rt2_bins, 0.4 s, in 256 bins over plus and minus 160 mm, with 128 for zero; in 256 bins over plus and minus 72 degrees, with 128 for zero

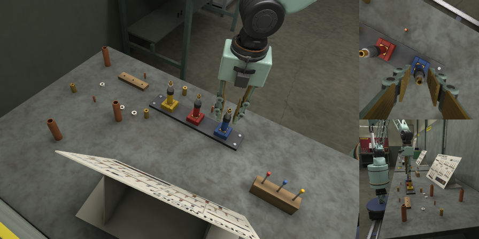R 228 -739 109, 0 0 -100, -7 100 0, 39. Base. Camera 789 -774 699, -63 -14 -76, -28 96 6

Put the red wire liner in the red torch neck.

0 126 128 174 128 128 128 199 128 128 128
